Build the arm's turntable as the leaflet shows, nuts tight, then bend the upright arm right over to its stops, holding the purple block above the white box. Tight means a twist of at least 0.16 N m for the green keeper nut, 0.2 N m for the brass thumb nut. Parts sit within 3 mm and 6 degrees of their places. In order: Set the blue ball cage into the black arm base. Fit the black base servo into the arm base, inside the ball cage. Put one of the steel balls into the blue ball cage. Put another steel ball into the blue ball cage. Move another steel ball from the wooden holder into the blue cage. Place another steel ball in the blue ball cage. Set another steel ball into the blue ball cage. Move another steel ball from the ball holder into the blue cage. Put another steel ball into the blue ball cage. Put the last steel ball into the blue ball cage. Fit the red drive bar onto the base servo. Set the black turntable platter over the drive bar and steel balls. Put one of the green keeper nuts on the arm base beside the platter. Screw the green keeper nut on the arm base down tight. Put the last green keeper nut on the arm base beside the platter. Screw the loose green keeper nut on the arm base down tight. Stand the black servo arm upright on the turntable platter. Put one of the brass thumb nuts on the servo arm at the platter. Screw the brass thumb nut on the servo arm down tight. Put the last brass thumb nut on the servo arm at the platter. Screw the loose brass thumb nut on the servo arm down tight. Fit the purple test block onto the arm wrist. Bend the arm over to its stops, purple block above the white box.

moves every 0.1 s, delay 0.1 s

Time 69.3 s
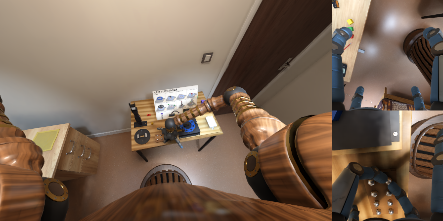C557 R509744335500600500437500423009t500486661i632500669m500515661r367500669e594614345 L336642200500600500519500598195t500610679i610500679m500390679r390500679e351567302

R501499499r501500501
R501494499i496500502
R501487499
R502479500
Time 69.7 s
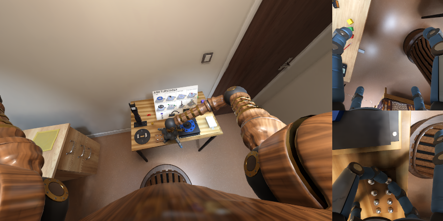C557 R509742335500600500437500423009t500486662i627500672m500515661r373500672e594613345 L336642200500600500519500598195t500610679i610500679m500390679r390500679e351567302

R505473502500498500500t500505497i495500503m500492495r499500499
R512469506499494498500
R521467512499490496500i495500503
R531471519498485495500e505455514
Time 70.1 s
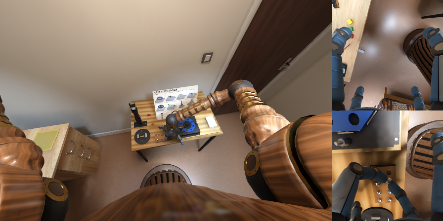C557 R514728338503600500444502417009t500486662i622500675m500515662r376500674e599601349 L336642200500600500519500598195t500610679i610500679m500390679r390500679e350567302

R538478525497480494500e506457511
R542486527496478493500e515472502
R542493526496480493500e521492493
R535501521497484494500e516503492
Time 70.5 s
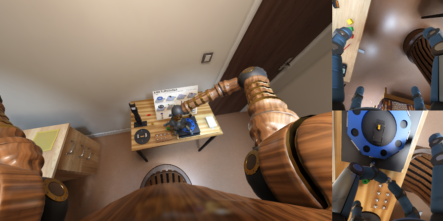C557 R532722349512599498472501404009t500486662i621500676m500515662r376500674e606588350 L336642200500600500519500598195t500610679i610500679m500390679r390500679e351567301

R525509514498488496500e505506496
R513517508499493498500e502518494
R505521503e503528490
R501519499e500524492
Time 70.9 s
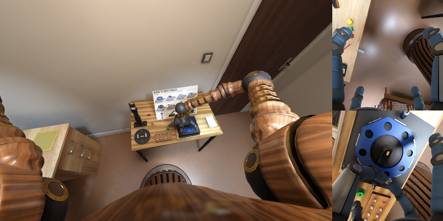C557 R538727354516599497483499401009t500486662i621500676m500515662r376500674e608592348 L335642200500600500519500598195t500610679i610500679m500390679r390500679e350567301

R501513499t500506496e497515496
R501507499
R501502499
hold
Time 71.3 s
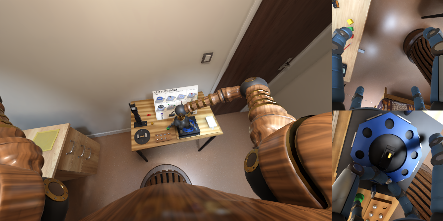C557 R538732354517599497483500401009t500486662i621500676m500515662r376500674e609599345 L336642200500600500519500598195t500610679i610500679m500390679r390500679e350567301

hold
Rt500504497m500494496r496500498
Rt500501499m500498499r499500499
Rt500499500m500501500r501500500
Rt500499500m500501500r501500501
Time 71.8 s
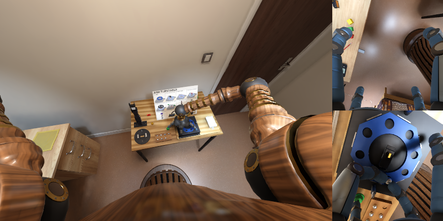C557 R538732354516599497483500401010t500486662i621500676m500516662r375500674e609599345 L336642200500600500519500598195t500610679i610500679m500390679r390500679e350567301

Rt500498500m500502500r504500502
Rt500497500m500502500
Rt500494500i510500494m500505500r490500494
Ri517500489r484500489
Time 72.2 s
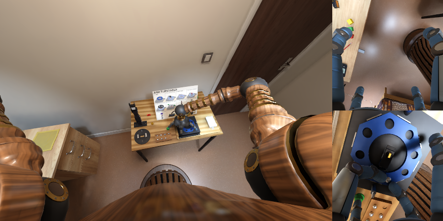C557 R538732354516599497483500401017t500482662i622500675m500518662r377500674e609599345 L336642200500600500519500598195t500610679i610500679m500390679r390500679e350567301

Ri518500487
Ri513500491m500501501r487500490
R501498499i510500492r487500489
R501494499t500499501r489500491
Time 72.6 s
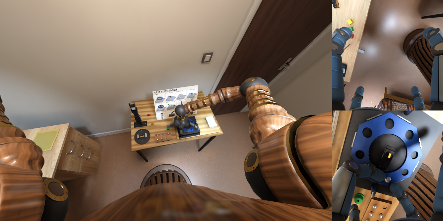C557 R538732354516599497483500401023t500479662i642500661m500521663r362500664e609599345 L336642200500600500519500598195t500610679i610500679m500390679r390500679e350567301

R501488499i504500497r492500493
R501481499500499500500r492500493
R498477499499497500500r495500496
R490480497499491501500i501500499r497500497
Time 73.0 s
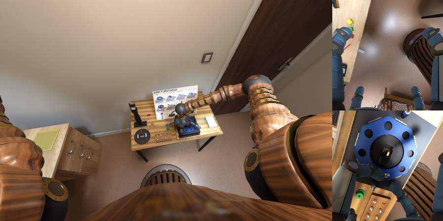C557 R538726354516599497484500401024t500478663i645500659m500521663r355500659e610596346 L336642200500600500519500598195t500610679i610500679m500390679r390500679e350567301

R481486493498482503500
R472492490497474504500
R464498488496468505500
R461503487496465506500e466496515
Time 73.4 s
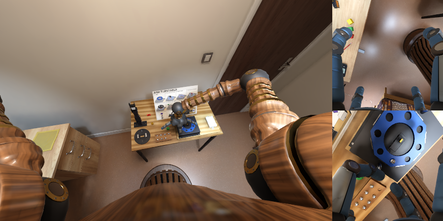C557 R528720351513599498515496401024t500478663i644500659m500521663r354500657e605590349 L335642200500600500519500598195t500610679i610500679m500390679r390500679e350567302

R461505487497464506500
R461508488499464506500
R462511488499465506500
R467516488500469505500
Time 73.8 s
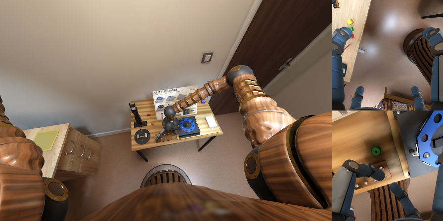C557 R510724345505600499566496425024t500478663i644500659m500521663r354500657e590590355 L336642200500600500519500598195t500610679i610500679m500390679r390500679e351567301

R473520490500474504500e477519500
R483520493500484503500e492527494
R493517497500493502500e498521494
R499510498501497502500
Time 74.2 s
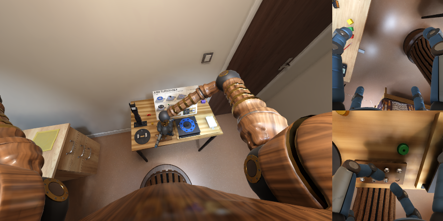C557 R499732342501600499587499450024t500478663i644500659m500521663r354500657e580597356 L336642200500600500519500598195t500610679i610500679m500390679r390500679e351567301

hold
hold
hold
R501510500
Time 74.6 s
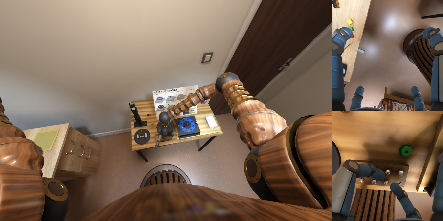C557 R499734342500600500587500452024t500478663i644500659m500521663r354500657e580599355 L336642200500600500519500598195t500610679i610500679m500390679r390500679e351567301

R501521500500501500500
R501523499
R501518499
R501510500
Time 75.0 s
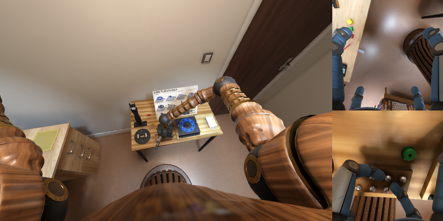C557 R499743342500600500587500451024t500478663i644500659m500521663r354500657e578605353 L336642200500600500519500598195t500610679i610500679m500390679r390500679e351567301

hold
Rm500501500
hold
Rt500502500m500498500
Rt500505500m500496500
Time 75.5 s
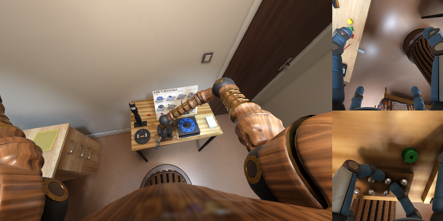C557 R499744342500600500587500451023t500479663i644500659m500521662r354500657e578606353 L336642200500600500519500598195t500610679i610500679m500390679r390500679e351567302

R501500499
Rt500505500m500496500
Rt500504500m500496500
Rt500504501m500496501
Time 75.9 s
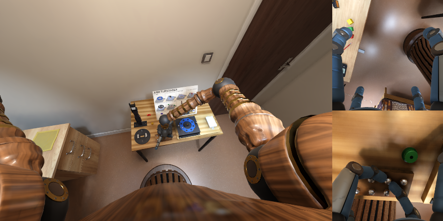C557 R499744342500600500587500451013t500485662i644500659m500517662r354500657e578606353 L336642200500600500519500598195t500610679i610500679m500390679r390500679e351567302

Rt500500499m500499499r501500501
Rt500502497i499500501m500495496r505500504
Rt500505495i495500504m500492493r507500506
Ri491500507m500492494r508500506
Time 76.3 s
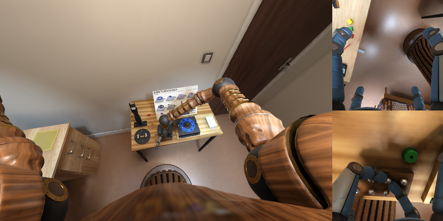C557 R499744342500600500587500451010t500486662i643500661m500515662r358500661e578606353 L336642200500600500519500598195t500610679i610500679m500390679r390500679e351567302

Ri491500507m500492495r508500506
Ri492500506r508500506
Rt500505497i492500505r508500505
Ri492500505r508500505
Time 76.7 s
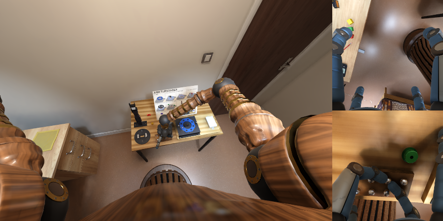C557 R499744342500600500587500451009t500486662i633500668m500515662r366500667e578606353 L336642200500600500519500598195t500610679i610500679m500390679r390500679e351567301

Ri492500505r508500505
R501499499i492500505m500492495r508500505
R501494499r509500505
R501487499r509500504
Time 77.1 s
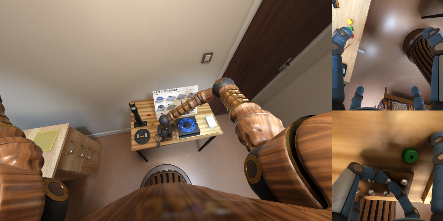C557 R499743342500600500587500451009t500486662i622500675m500515662r377500674e578605353 L336642200500600500519500598195t500610679i610500679m500390679r390500679e351567301

R501478500
R503471500500501500500
R507465502500504500500
R512462504500508500500
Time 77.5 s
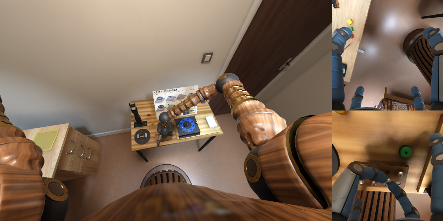C557 R500731343500600501586501448009t500486662i621500675m500515662r383500676e583598355 L336642200500600500519500598195t500610679i610500679m500390679r390500679e351567301

R520463507500513501500
R527467510500519501500
R535473514500524501500
R541480516499528502500
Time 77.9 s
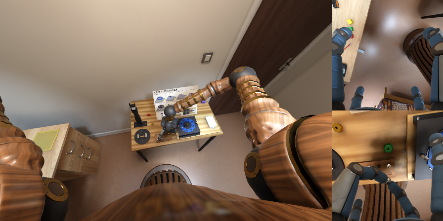C557 R508718346498600501572502431009t500486662i621500675m500515662r384500676e594591354 L336642200500600500519500598195t500610679i610500679m500390679r390500679e351567301

R546487518499531502500
R547492519500533502500
R547496519500533502500
R548499519499533502500
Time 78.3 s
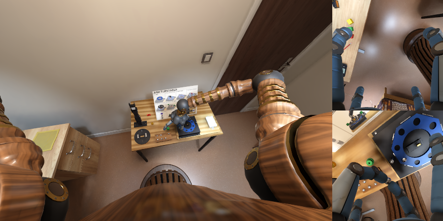C557 R528712355496600502532503405009t500486662i621500675m500515662r384500676e617588344 L336642200500600500519500598195t500610679i610500679m500390679r390500679e350567301

R548502519499534502500
R548505519499533502500
R545510518499531502500
R541514517500529502500
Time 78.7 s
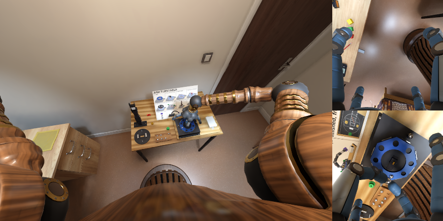C557 R550715364493600503476501403009t500486662i621500675m500515662r384500676e638592326 L335642200500600500519500598195t500610679i610500679m500390679r390500679e350567302

R534519513500523501500e513514480
R524523509500516501500
R513526505500509501500
R505526501
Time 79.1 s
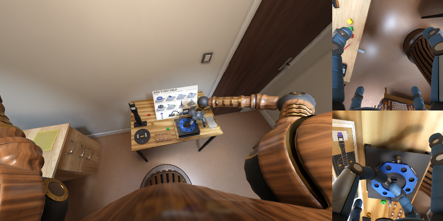C557 R561725369492600504451499413009t500486662i621500675m500515662r384500676e641599319 L335642200500600500519500598195t500610679i610500679m500390679r390500679e350567302

R501521499
R500514499
R501507499
hold
